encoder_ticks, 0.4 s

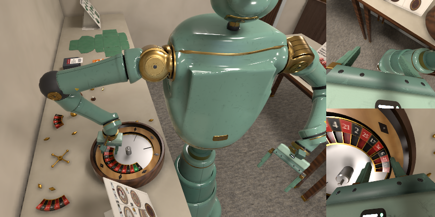R joints 21 84 -121 118 -2 -52 125, -30 -455 895, -1 -18 -98, -9 -98 18, 54. L joints -18 58 -20 132 72 -55 -13, 267 194 1025, 27 -58 -77, -90 -43 0, 110. Torso joints 527. Base. Camera 600 -306 1754, -72 13 -68, 15 99 3
2282,3006,666,3390,2030,1453,3469,54,1841,2711,1823,3550,2872,1418,1904,110,527,0,0,2048

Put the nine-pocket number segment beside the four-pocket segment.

2291,3076,671,3462,2042,1448,3424,57,1841,2712,1824,3551,2873,1418,1904,110,527,0,0,2048
